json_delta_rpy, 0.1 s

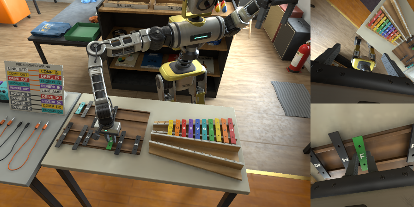R 324 -554 27, 0 0 -100, -49 -87 0, 21. L 384 122 537, 0 0 -100, 0 -100 0, 110. Base. Camera 944 -542 852, -67 24 -70, 34 94 0

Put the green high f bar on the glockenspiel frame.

{"right": {"position": {"x": 0.0, "y": 0.0, "z": 4.0}, "grip": 0.00}}
